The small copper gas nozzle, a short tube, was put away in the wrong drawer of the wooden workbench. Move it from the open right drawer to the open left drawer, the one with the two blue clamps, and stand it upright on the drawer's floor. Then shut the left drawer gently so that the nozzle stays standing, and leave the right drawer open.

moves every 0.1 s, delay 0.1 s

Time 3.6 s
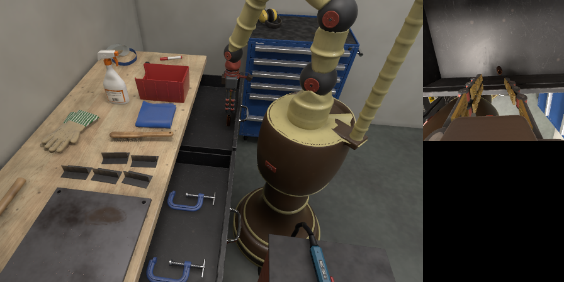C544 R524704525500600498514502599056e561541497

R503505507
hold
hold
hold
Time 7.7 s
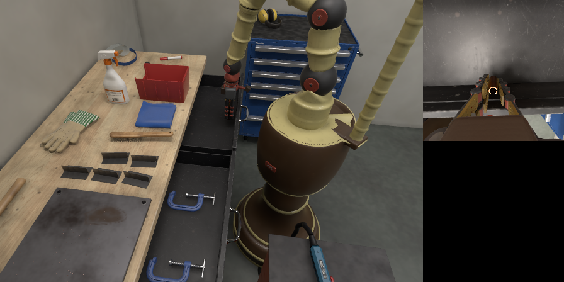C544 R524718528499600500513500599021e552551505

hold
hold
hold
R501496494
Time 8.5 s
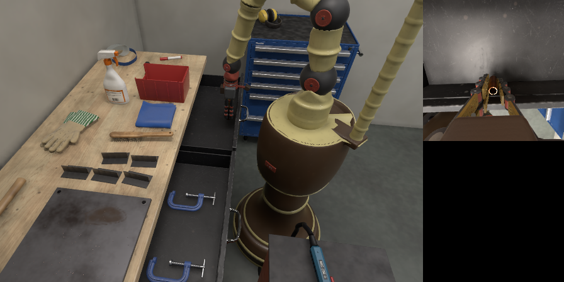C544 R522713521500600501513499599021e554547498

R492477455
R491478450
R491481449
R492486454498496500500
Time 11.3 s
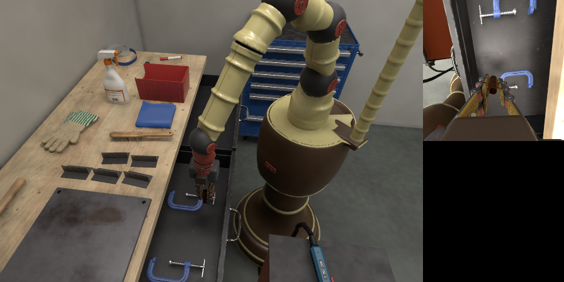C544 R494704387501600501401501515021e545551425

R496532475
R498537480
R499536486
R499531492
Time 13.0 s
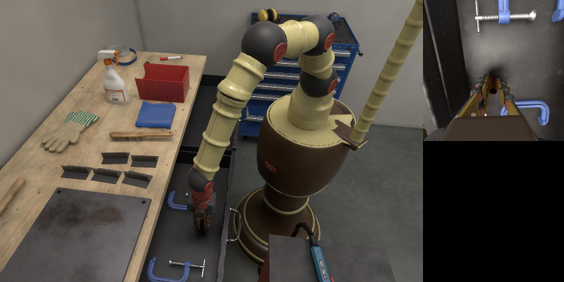C544 R492730377500600500401500513021e534571412

hold
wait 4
R501498500500500500522
hold
hold
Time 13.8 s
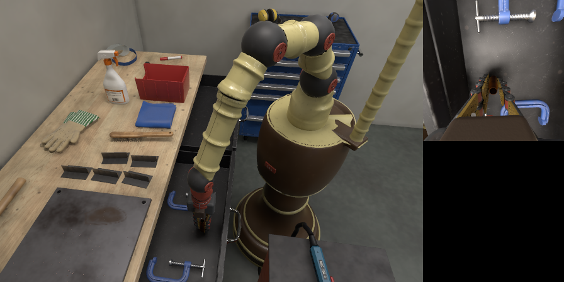C544 R492730376500600500401500513021e535571412

R501499501
hold
hold
hold
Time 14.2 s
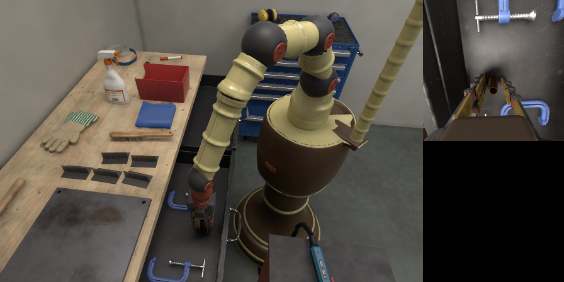C544 R492730377500600500401500513043e535571412

hold
R501493500
R501486500
R501475500
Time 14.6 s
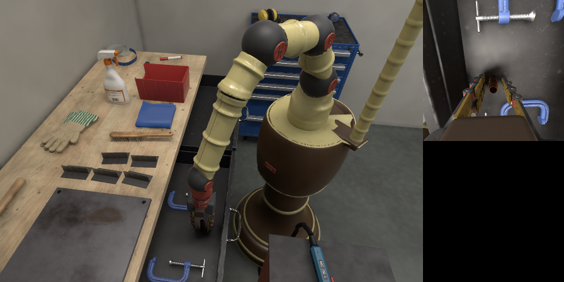C544 R492728377500600500401500513043e536569413

R502466500
R503455500500500501500
R506450500501500503500
R510453499501500504500
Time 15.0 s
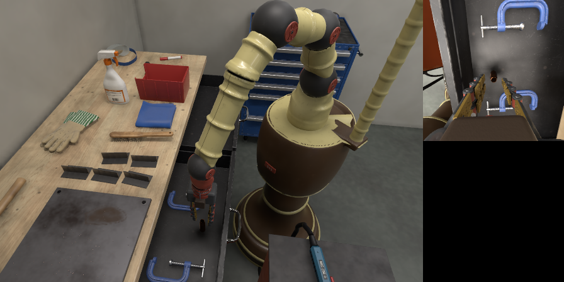C544 R493710377497600500401497513043e543557418

R516461498501500504494
R524474498501500506500
R533484497502500510500
R544492497502500513504
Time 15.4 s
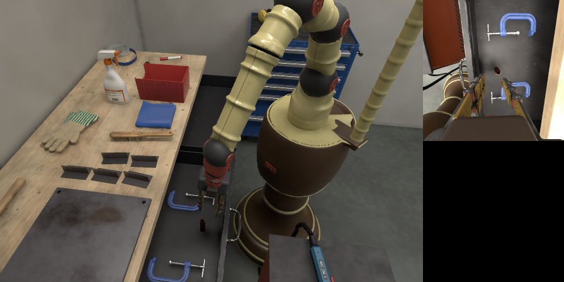C544 R503698376487599501402487513039e557547422

R551496496502500514500
R555498497502500513500
R553498497502500513500
R544501498501500513500
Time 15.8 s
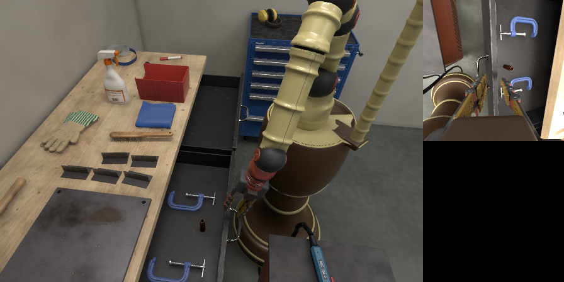C544 R525697374466594505407466512037e576546423

R534507498501500512500
R522517499501501510500
R512525498501500508500
R503533499501500507500
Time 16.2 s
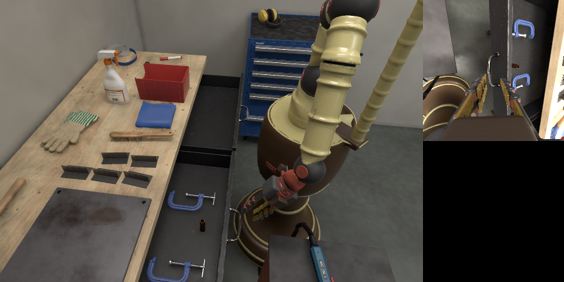C544 R536704373451587507414450511037e585554418

R497536500500500508500
R494531501500500506500
R492523502500500503500
R489518502
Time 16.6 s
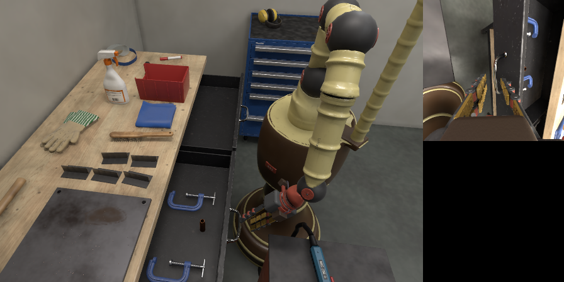C544 R534718372443582508419443511037e585567410

R488517504
R490513503
R493509502
R496503501
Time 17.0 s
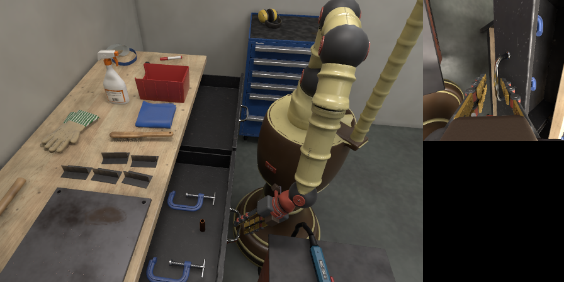C544 R529725373444582508419443511037e581573408

R499500502
hold
hold
hold
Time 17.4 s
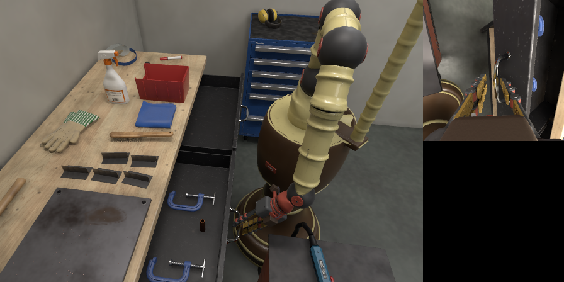C544 R529725373443582508419443511037e581573408

hold
hold
R500498502
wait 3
R498497501500500500490
R496497501500500500463
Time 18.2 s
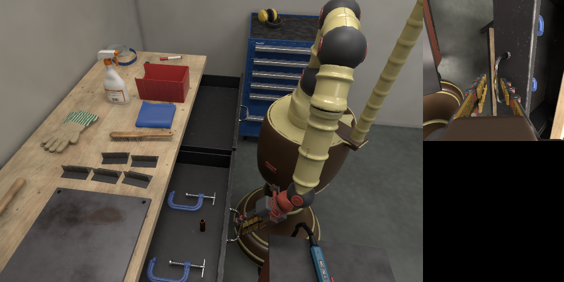C544 R528725373443582508419443511037e581573408

R496497501
hold
hold
R501499502
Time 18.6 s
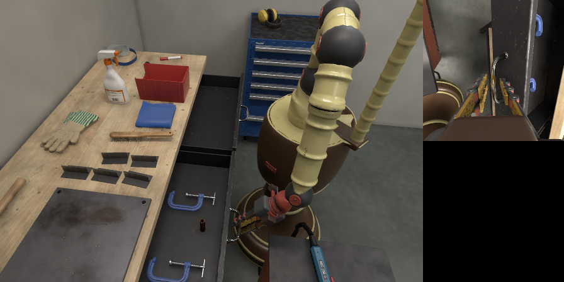C544 R527724373444582508419443511026e580572409

hold
hold
hold
hold
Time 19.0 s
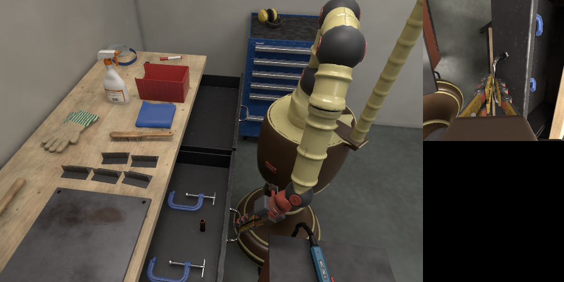C544 R527725373443582508419443511011e580573409

hold
hold
hold
R499498501
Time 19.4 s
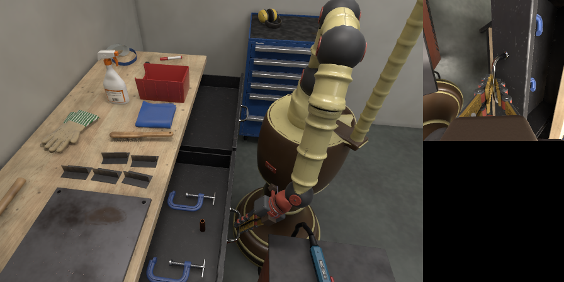C544 R527725373443582508419443511010e580573409

R496498501
R491498502
R484498503
R477498504500500501500
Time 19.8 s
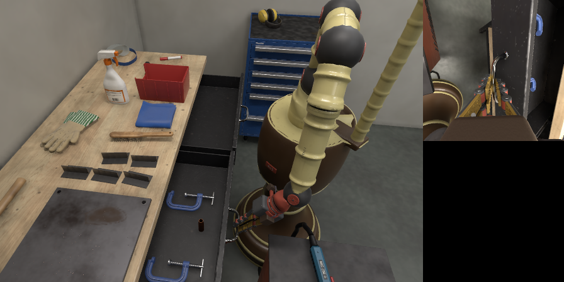C544 R524725374444582508419443511010e578573409

R471499504500500502500
R467499505500500504500
R464499505500500507500
R463499505501500508500
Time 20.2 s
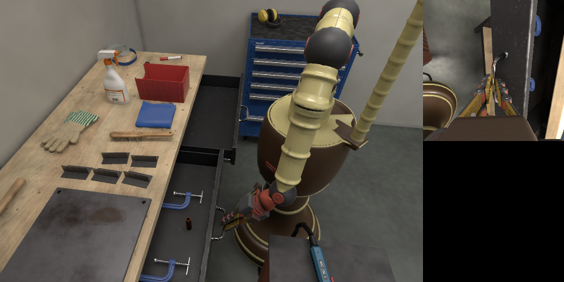C544 R510725376440579508422439511011e572576411

R463499505501500508500
R463499505501499509500
R464499504501499510500
R464499504501500510500
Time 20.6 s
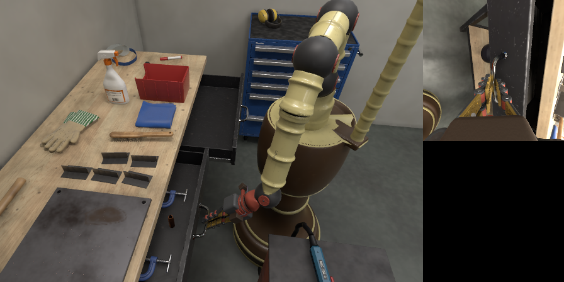C544 R494725378430571509430429510010e566582411

R464499504501500510500
R463499504501500510500
R463499504501500509500
R463499504501500508500
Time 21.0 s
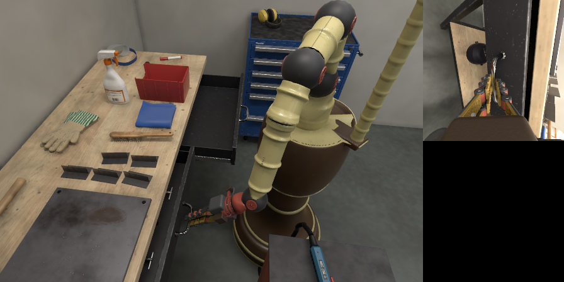C544 R478725380421560511440420509010e560590412

R463499504501499507500
R465499503501499506500
R468499503501500504500
R473498502500500502500
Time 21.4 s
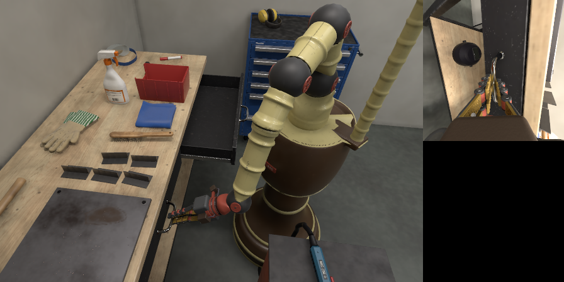C544 R462725383417554512447416507010e553596412

R478498501
R484499500
R490499500
R495499499
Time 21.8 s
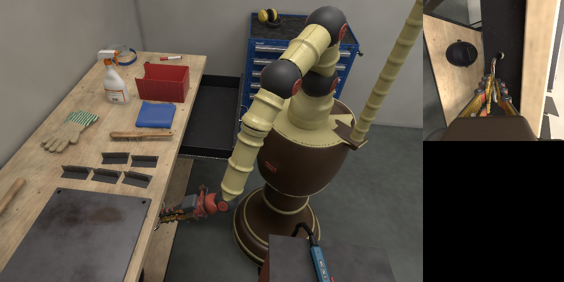C544 R454725384416553512447415507010e549598414

R497499499
hold
R500499498
hold
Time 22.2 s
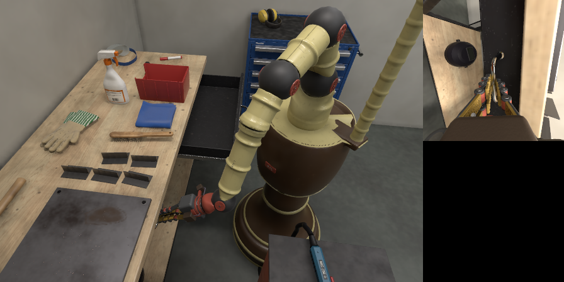C544 R453725384416553512447415507010e548598414

hold
R501499500500500500500
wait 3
R501498501
hold
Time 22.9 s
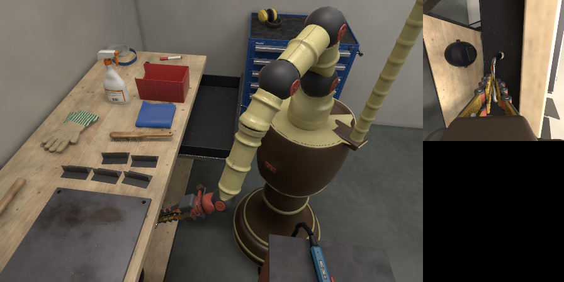C544 R453725384416553512447416507010e548598414

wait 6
R501498501500500500519
hold
hold
hold
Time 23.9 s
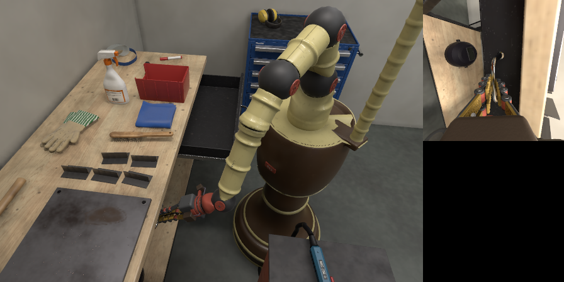C544 R453725384416553512447416507012e549598414

hold
hold
hold
R504497498
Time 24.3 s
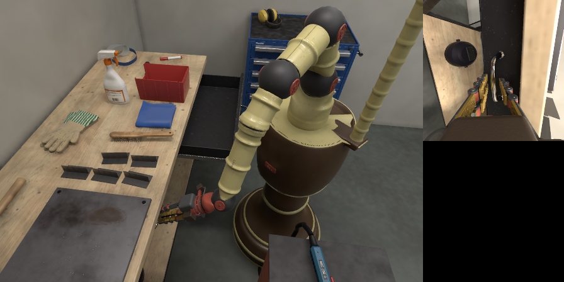C544 R453725384416554512447416507029e549598414

R507494497500499501500
R514490497
R521486497
R530484497
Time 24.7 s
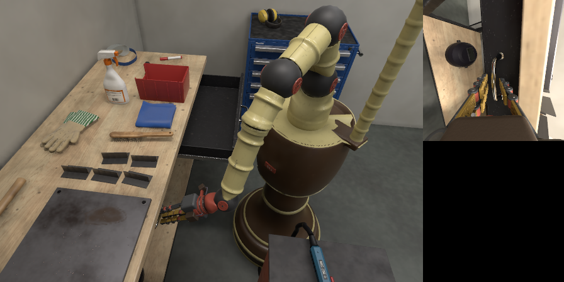C544 R457722383416553511448415507029e552594414

R538483496500500500540
R541482496500500500540
R539480496500501500540
R533482497500501500540
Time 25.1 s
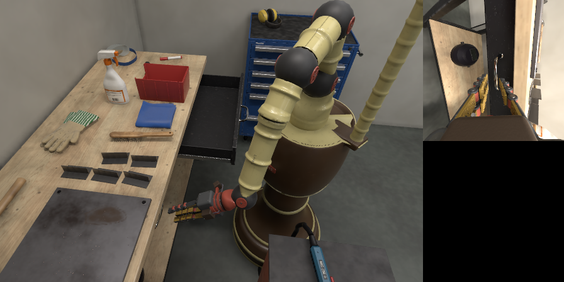C544 R473715381416553510448415507032e563586414

R526484497501501500540
R518489499501501500540
R511493499500500500540
R505496500500500500540
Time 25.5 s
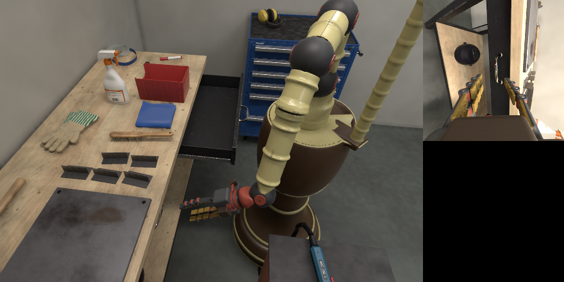C544 R483710379416553511448415507065e568581415

R502498501500500500540
R501499501500500500540
R500498501500500500540
R500498501500500500536
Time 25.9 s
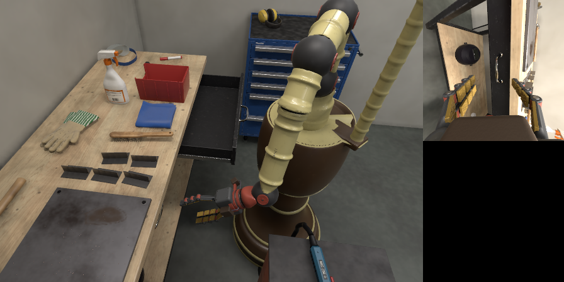C544 R484709379416553511448415507100e568581415

hold
hold
hold
hold
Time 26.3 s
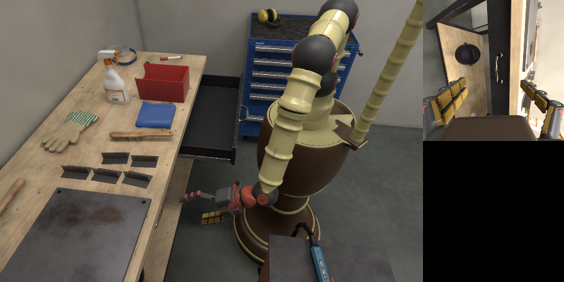C544 R484709379416553511447415507132e568581415

hold
hold
hold
hold
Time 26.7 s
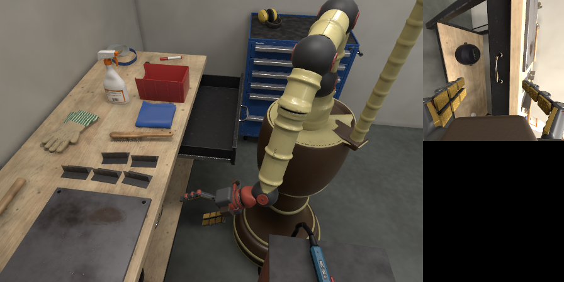C544 R484709379416553511447415507132e568581415

hold
hold
hold
hold
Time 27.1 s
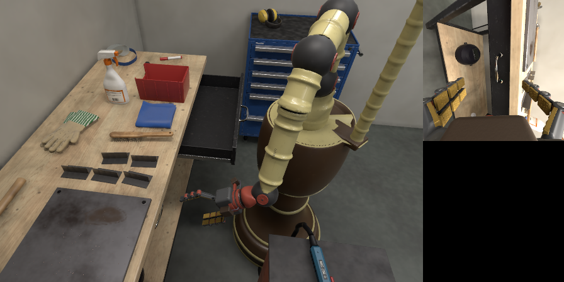C544 R484709379416553511447415507132e568581415

done
